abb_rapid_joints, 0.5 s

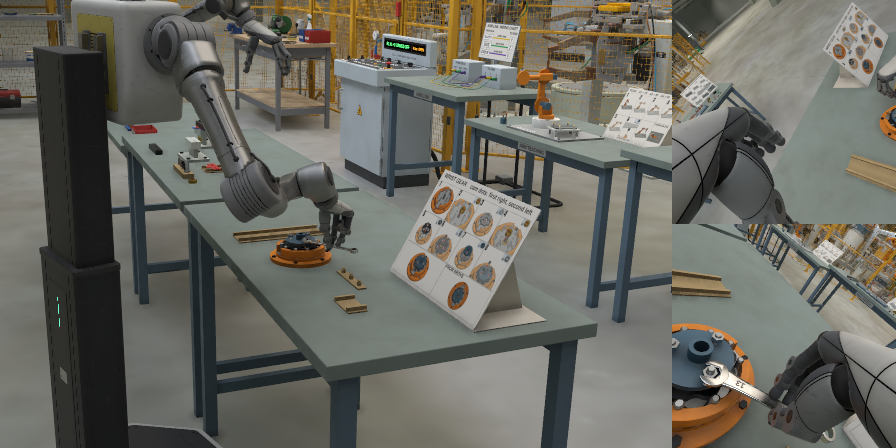R joints -4 46 -37 118 14 -47 36, 464 -271 66, 2 8 -100, 96 29 4, 8, tips 16 38 134, 26 62 136, 7 63 135, -11 47 60. L joints 49 64 -26 128 82 -79 17, 568 211 467, 0 0 -100, -64 77 0, 104, tips 9 10 133, 25 -112 135, 6 -113 135, -11 -113 131. Torso joints 939. Base. Camera -840 -1970 743, 59 76 -28, 79 -61 2
T_ROB_R: MoveAbsJ [-4.4,46.5,-36.8,117.7,14.1,-47.1,36.3], vmax, fine, tool0;
T_ROB_R: g_MoveTo 8.1;
T_ROB_R: Set_thumb [16.5,38.0,134.4];
T_ROB_R: Set_index [26.5,61.7,135.6];
T_ROB_R: Set_middle [7.0,63.0,134.8];
T_ROB_R: Set_ring [-10.9,46.9,60.2];
T_ROB_L: MoveAbsJ [48.8,64.1,-26.0,128.2,82.1,-79.1,16.7], vmax, fine, tool0;
T_ROB_L: g_MoveTo 103.7;
T_ROB_L: Set_thumb [8.8,9.9,133.1];
T_ROB_L: Set_index [24.9,-112.5,134.8];
T_ROB_L: Set_middle [6.5,-112.6,135.3];
T_ROB_L: Set_ring [-11.4,-113.3,131.3];
Set_torso [938.9];
Set_base [0.0,0.0,0.0];

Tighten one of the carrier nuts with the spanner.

T_ROB_R: MoveAbsJ [-10.6,39.0,-32.1,119.6,2.4,-54.0,44.6], vmax, fine, tool0;
T_ROB_R: g_MoveTo 0.0;
T_ROB_R: Set_thumb [15.5,58.0,127.4];
T_ROB_R: Set_index [24.2,50.9,131.4];
T_ROB_R: Set_middle [6.0,55.7,131.6];
T_ROB_R: Set_ring [-10.9,46.3,60.3];
T_ROB_L: MoveAbsJ [48.8,64.1,-26.0,128.1,82.0,-79.1,16.7], vmax, fine, tool0;
Set_base [0.0,-0.1,0.0];
